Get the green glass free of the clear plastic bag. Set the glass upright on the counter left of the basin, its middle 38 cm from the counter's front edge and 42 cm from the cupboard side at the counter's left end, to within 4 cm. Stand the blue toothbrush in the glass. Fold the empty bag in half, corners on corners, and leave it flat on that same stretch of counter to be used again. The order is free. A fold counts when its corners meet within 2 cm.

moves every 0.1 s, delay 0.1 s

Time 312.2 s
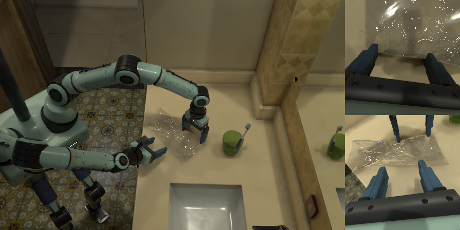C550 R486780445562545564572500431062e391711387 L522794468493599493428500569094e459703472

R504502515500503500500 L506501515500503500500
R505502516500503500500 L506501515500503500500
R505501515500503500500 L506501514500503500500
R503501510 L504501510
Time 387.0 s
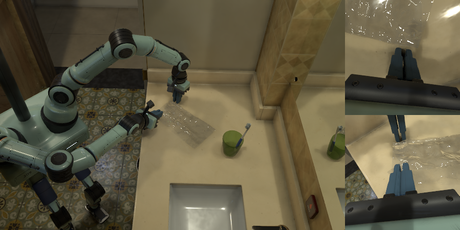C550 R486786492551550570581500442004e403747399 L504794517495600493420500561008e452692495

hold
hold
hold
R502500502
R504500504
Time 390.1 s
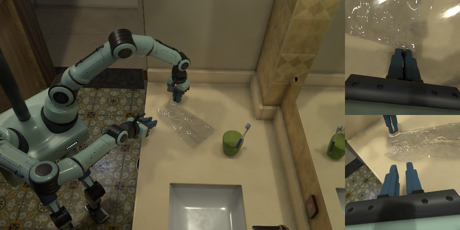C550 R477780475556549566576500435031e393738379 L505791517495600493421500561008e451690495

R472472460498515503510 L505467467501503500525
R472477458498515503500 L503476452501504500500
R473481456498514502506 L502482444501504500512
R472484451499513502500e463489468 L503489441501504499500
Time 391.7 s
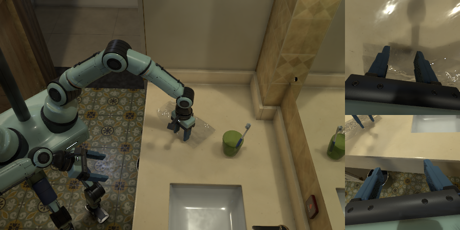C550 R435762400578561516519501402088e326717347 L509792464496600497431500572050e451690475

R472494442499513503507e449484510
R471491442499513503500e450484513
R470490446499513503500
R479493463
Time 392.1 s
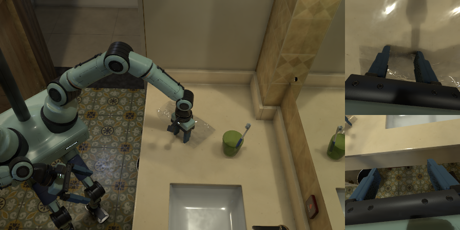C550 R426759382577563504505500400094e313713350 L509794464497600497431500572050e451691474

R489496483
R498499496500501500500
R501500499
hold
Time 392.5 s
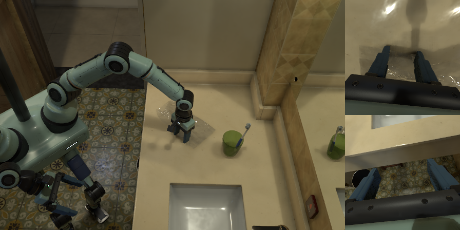C550 R421758373577564498498500400094e304710353 L509794464497600497431500572050e451691475

L499502499
L497502494500502500500
L494502488500503500500
L491502483500504501500
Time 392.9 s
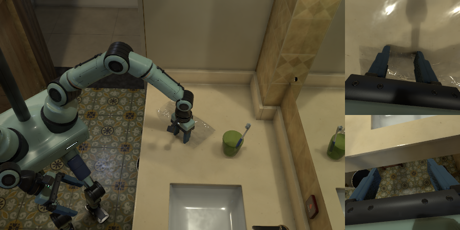C550 R421758373577564498498500400094e304711353 L508794463497600497431500573050e451691474

L490502481500504501500
L490503480500504501500
L491503479500504500500
L491504479500504500500
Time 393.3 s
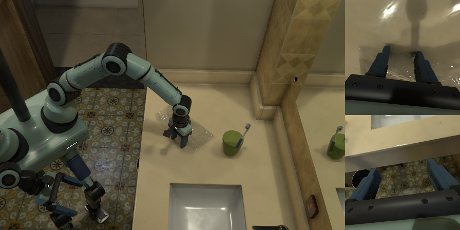C550 R421758373577564498498500400094e304711353 L505794457496600498435500576050e450690472

L491504479500504501500
L492504479500503501500
L494504478500503501500
L495504478500503501500
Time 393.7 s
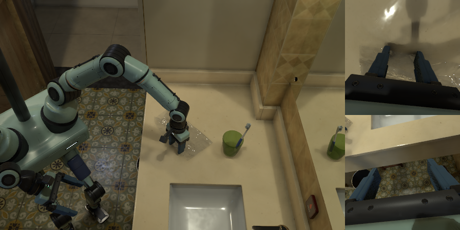C550 R421758373577564498498500400094e304711353 L503794448497600498438500579050e449690468

L496503478500503501500
L496503478500503501500
L497502478
L498502478499502501500
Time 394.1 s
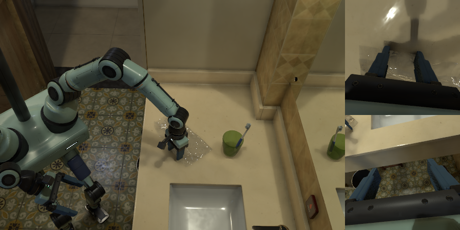C550 R421758373577564498498500400094e304711353 L502794441496600498441499581050e449691465

L498501479499502501500
L500501479
L501502478500502500500
L502502477
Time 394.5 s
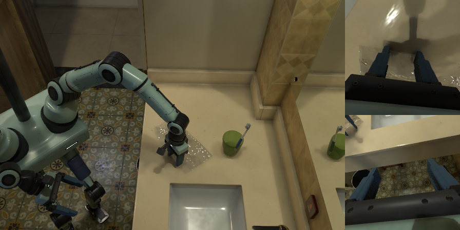C550 R421758373577564498498500400094e304711353 L502794435496600498443500582050e449692462

L502502477
L503502478
L504502477500501501500
L505503478
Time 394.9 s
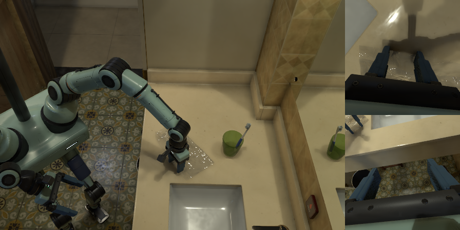C550 R421758373577564498498500400094e304711353 L503794427496600498443500582050e449695458

L504503478
L503503480
L502500481500501500500
L501488487
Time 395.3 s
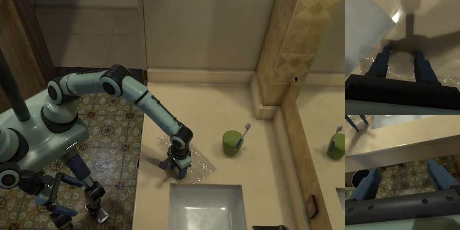C550 R421758373577564498498500400094e304711353 L504794419496600498444499583050e450699453

L499475492500500500500
L500467496499497498500
L501470496498494496500
L502482493497489492500
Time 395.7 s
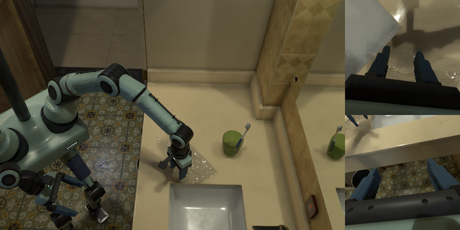C550 R421758373577564498498500400094e304711353 L504786416497600497443501582050e449697453

L502492491496485489503
L501498489495482487500
L502500489495482486495
L502501488495482486500
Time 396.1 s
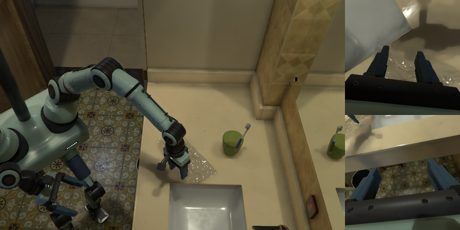C550 R421758373577564498498500400094e304711353 L505783413514599493428515568047e442689453

L502501488495482486500
L502501488495481486500
L502500489495481486500
L502500490495481486500
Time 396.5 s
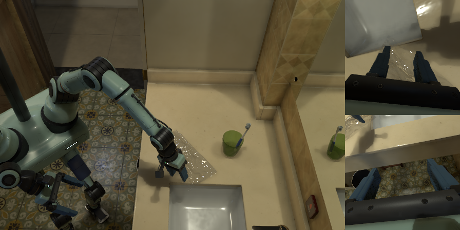C550 R421758373577564498498500400094e304711353 L506784409530595492419530551048e437687449

L502500490495482486497
L502501490495482487500
L502500490495482487500
L502499491495481486500
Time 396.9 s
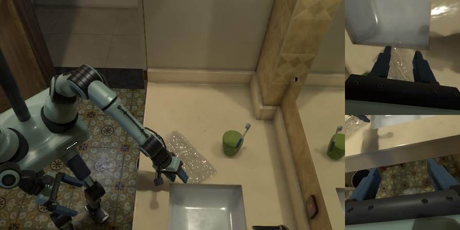C550 R421758373577564498498500400094e304711353 L507784405547588495416546530045e428687440

L501499491495481486500
L501499491495481485500
L501499491495482486503
L501499491495482486500
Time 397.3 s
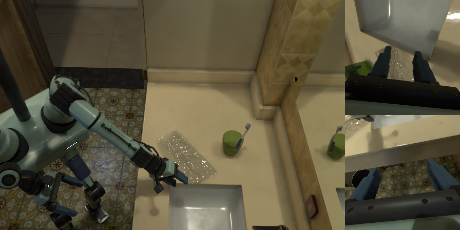C550 R421758373577564498498500400094e304710353 L507783402563578504422563505048e413695422

L500498492495483487494
L499499495497488490500
hold
L500500500
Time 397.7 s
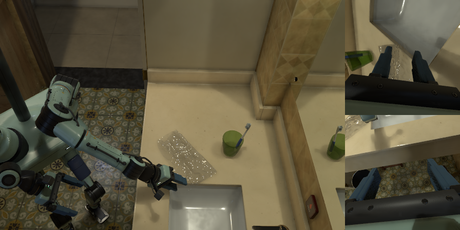C550 R421758373577564498498500400094e304710353 L507783400571569511431572490042e403705414

hold
L500500500500500500500
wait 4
L500501501
hold
hold
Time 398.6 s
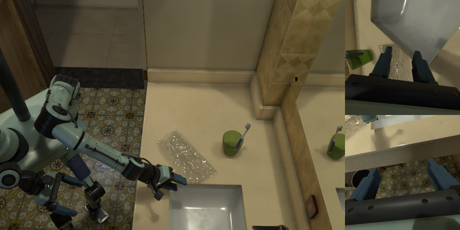C550 R421758373577564498498500400094e304711353 L507783400571569511432572490042e403705414

hold
L505506501
L510511502e509511496
L514516502e513514495
L514516501500501500503e513514496
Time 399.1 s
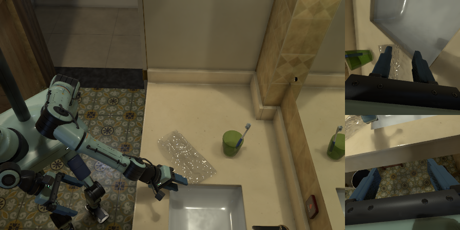C550 R421758373577564498498500400094e304710353 L509785401571569512432572490042e406708413

L514516501e514512498
L513516501500501500495e514513499
L514516502e515512500
R500500500 L513516503500501500500e514512500
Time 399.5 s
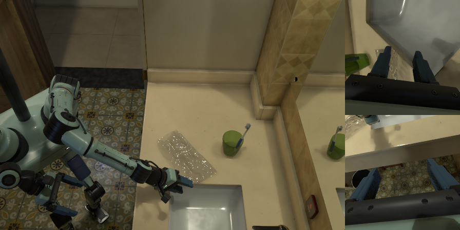C550 R421758373577564498498500400094e304711353 L514791401571569511431572491040e411713412

L509511502e510508500
Le504504500
L501501500
L500500500500500500490
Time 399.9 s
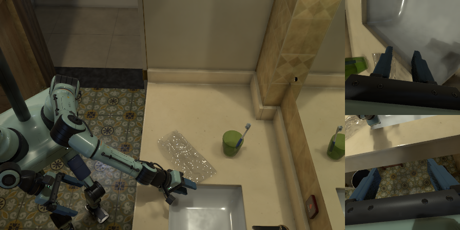C550 R421758373577564498498500400094e304711353 L517795402571569511431572491040e413715412

hold
hold
hold
L500500500500500500490
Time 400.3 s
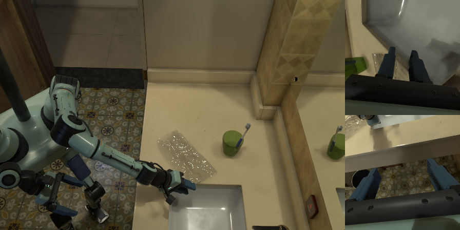C550 R421758373577564498498500400094e304711353 L517795402571569511431572491030e414715412

hold
hold
hold
L500500500500500500490
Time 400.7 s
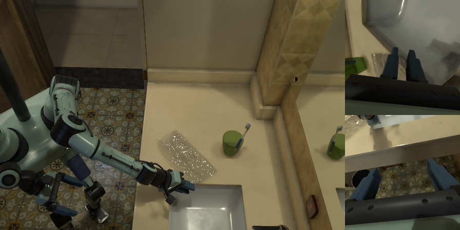C550 R421758373577564498498500400094e304711353 L517795402571569511431572491020e414715412

hold
hold
hold
L500500500500500500495
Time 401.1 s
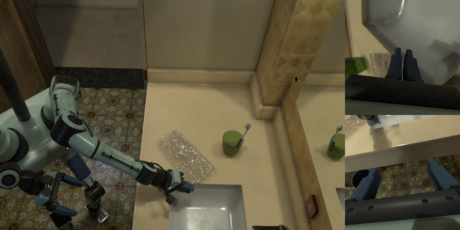C550 R421758373577564498498500400094e304711353 L517795402571569511431572491010e414715412

L500500500500500500495
hold
hold
hold
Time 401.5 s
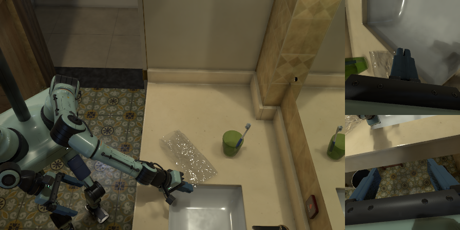C550 R421758373577564498498500400094e304711353 L517795402572569511431572491002e413715412

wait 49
L500500500494498503500
L501499500488496506500
L502498501483494509500
L502497501482493509500
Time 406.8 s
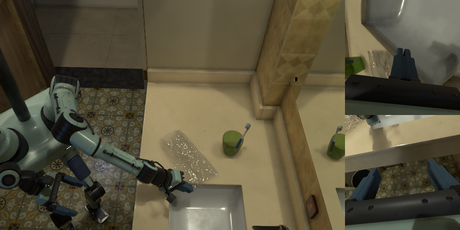C550 R421758373577564498498500400094e304711353 L517794402568573506429568483002e418710416

L501497501482493509500
L501498501483493509500
L500498502483494509500
L500498503483494509500
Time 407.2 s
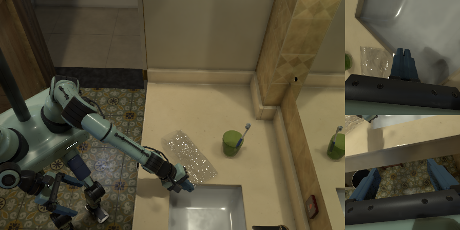C550 R421758373577564498498500400094e304711353 L518793402561579497425557466002e424703423

L501497504482494509500
L502497504482494509500
L502498505483494509500
L501499506483493509500
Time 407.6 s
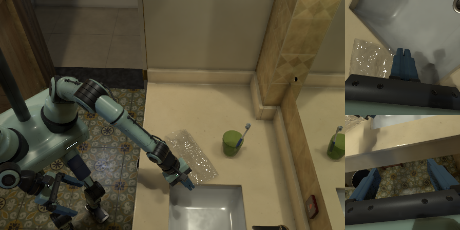C550 R421758373577564498498500400094e304711353 L518792403552583482423537448002e436694439

L501499507483493509500
L501500508483493509500
L500500508483494509500
L500501507483494509500
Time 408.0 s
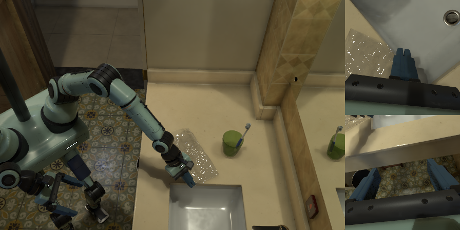C550 R421758373577564498498500400094e304711353 L518792405547583470425519437002e443692450

L500501507483494509500
L501502506483494509500
L501502506483494509500
L501502506482494509500
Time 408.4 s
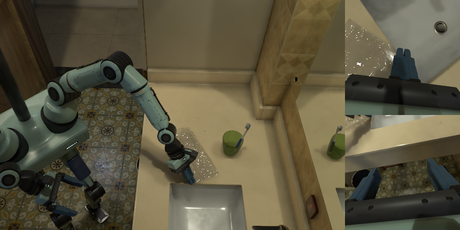C550 R421758373577564498498500400094e304711353 L518791407540579454430495429002e453694471

L500502506482493509500
L501501506483494509500
L501501504488496506500
hold
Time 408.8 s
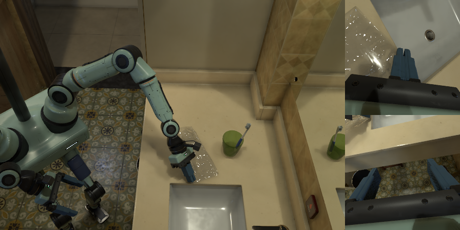C550 R421758373577564498498500400094e304711353 L518791409537572442437473427002e459701487

hold
hold
hold
hold
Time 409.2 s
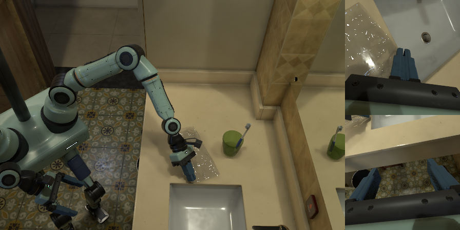C550 R421758373577564498498500400094e304711353 L519791410536571440438470427002e459702488

L499501503505500496500
L498500505511500492500
L497500507515500488500
L497499507515500487500
L497499508515500487500
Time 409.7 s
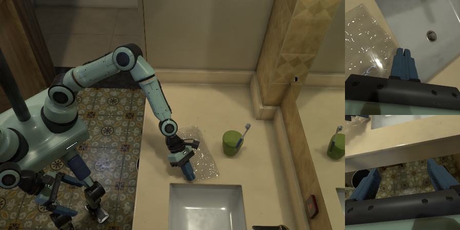C550 R421758373577564498498500400094e304710353 L518791411543574449436485425002e455696481

L496499508515500487500
L495499509515500487500
L495498510515500487500e484486473
L495498513516499487500e485489475
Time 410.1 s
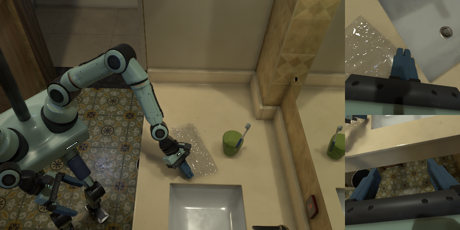C550 R421758373577564498498500400094e304710353 L516791414555574462435509424002e450690472

L495498514515499487500e487491479
L494499516514499488500
L495499517512500490500
L495499517509500493500
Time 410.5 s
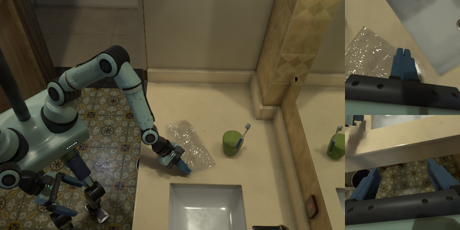C550 R421758373577564498498500400094e304710353 L514790419567570475439533428002e446688466

L496499517507500495500
L496499517505500496500
L497499516504500497514
L498499512502500498500
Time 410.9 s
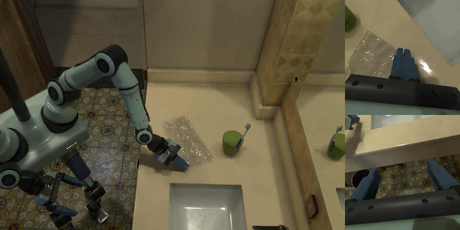C550 R421758373577564498498500400094e304710353 L513790425571568481441543431003e446686467

L499499506
hold
L499499500
L495494502
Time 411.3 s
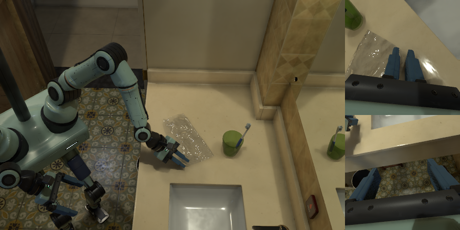C550 R421758373577564498498500400094e304710353 L513789428572567482442544432016e445686468

L491489503
L489485503
L489484502500500500503
L488482500499500501500
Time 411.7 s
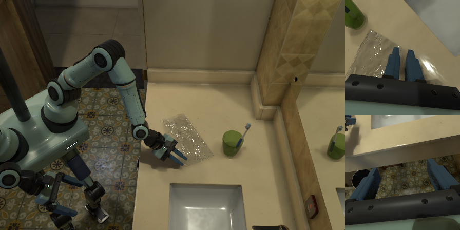C550 R421758373577564498498500400094e304710353 L510786428572567482442544432016e443683470

L486478497497500503506
L482473493494500505500
L480469490492500507506
L479468487491500508500
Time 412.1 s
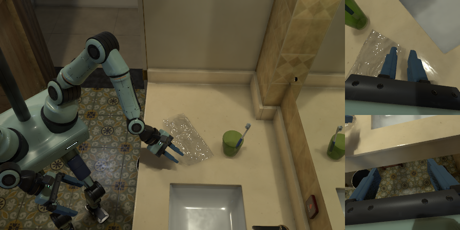C550 R421758373577564498498500400094e304710353 L504777427570569479440539430031e435676476

L481470487491500508500
L487479491
L494490496497500503500
L499498499
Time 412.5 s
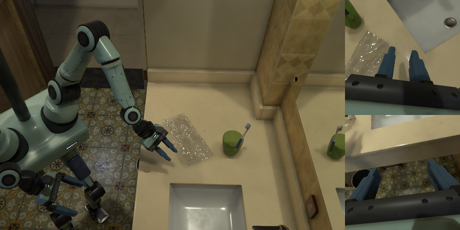C550 R421758373577564498498500400094e304710353 L498768423564572472438527427030e430671482

hold
hold
L491493502498493502510
L482486505496486503521
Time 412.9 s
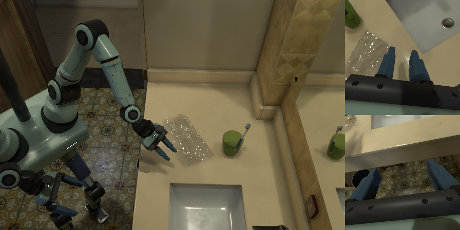C550 R421758373577564498498500400094e304710353 L498768423563572472438526426035e429671482

L475481507494480505500
L473481509494479505511
L472480508494479506500
L471480507495479506510
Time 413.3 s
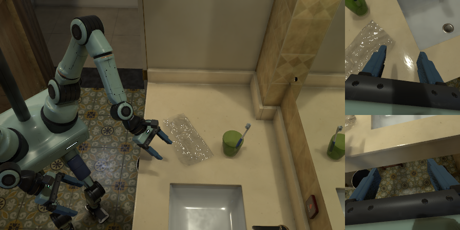C550 R421758373577564498498500400094e304710353 L489761426565574482455517412062e424668487

L471480505495479506500
L472481506495479506511
L474482507495479505500
L474482508495479505511
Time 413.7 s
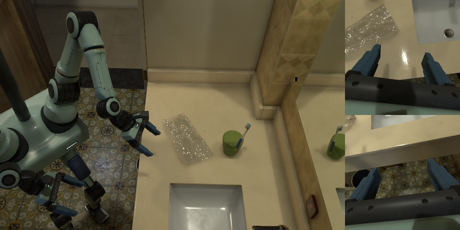C550 R421758373577564498498500400094e304710353 L480755428563577492475510404083e421667490

L473482509494479505500
L473483510495480505500
L481488507496486504500
hold
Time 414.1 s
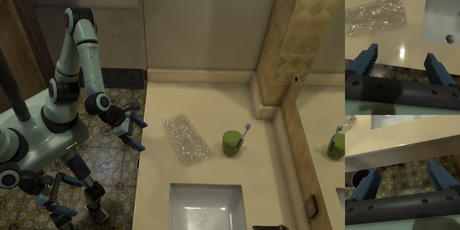C550 R421758373577564498498500400094e304710353 L470748431558581503503501400094e417666494

hold
hold
hold
hold
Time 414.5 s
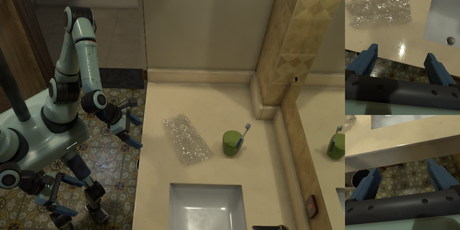C550 R421758373577564498498500400094e304710353 L468747431557582504506500400094e417666494

hold
L501500499
hold
hold
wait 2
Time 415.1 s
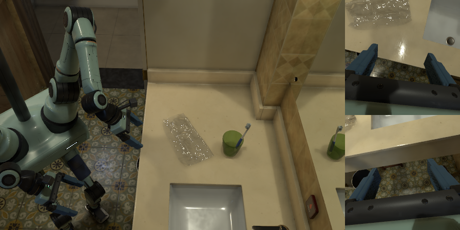C550 R421758373577564498498500400094e304710353 L469747431557582504506500400094e417666494

hold
hold
hold
hold
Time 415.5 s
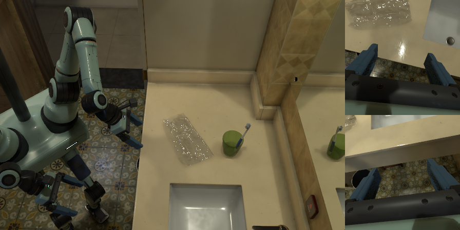C550 R421758373577564498498500400094e304710353 L469747431557582504506500400094e417666494

hold
